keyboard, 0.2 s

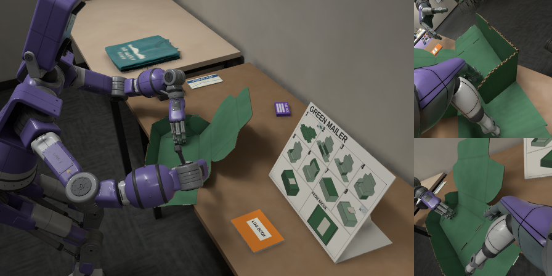R -138 919 1156, -60 52 61, 79 27 55, 96, tips 15 -12 123, 21 104 125, 4 106 126, -13 107 122. L -187 1020 1514, 5 100 2, -4 -2 100, 96, tips 15 12 123, 21 -106 124, 4 -106 125, -13 -107 121. Base. Camera 1818, -4 57 82, 100 7 0

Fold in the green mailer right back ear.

R> d8 f7 s7 i1 e5 j5
